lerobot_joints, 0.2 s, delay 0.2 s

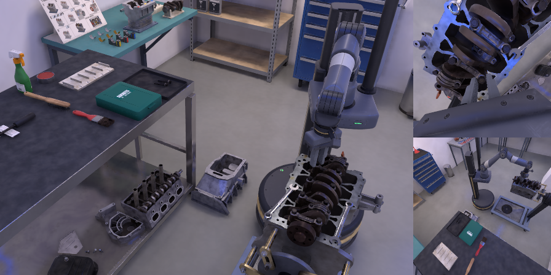R joints 14 55 44 0 81 133, 650 -148 1017, 0 0 -100, 54 -84 0, 22. Torso joints 530. Base. Camera 1714 -376 1864, -80 -10 -60, -14 99 2
{"j1.pos": 14.1, "j2.pos": 54.6, "j3.pos": 44.0, "j4.pos": 0.0, "j5.pos": 81.5, "j6.pos": 132.9, "grip.pos": 20, "t1.pos": 530.0, "forward.pos": 0.0, "left.pos": 0.0, "turn_left.pos": 0.0}

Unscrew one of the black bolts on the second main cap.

{"j1.pos": 14.2, "j2.pos": 54.6, "j3.pos": 44.0, "j4.pos": 0.0, "j5.pos": 81.4, "j6.pos": 133.2, "grip.pos": 0, "t1.pos": 530.0, "forward.pos": 0.0, "left.pos": 0.0, "turn_left.pos": 0.0}
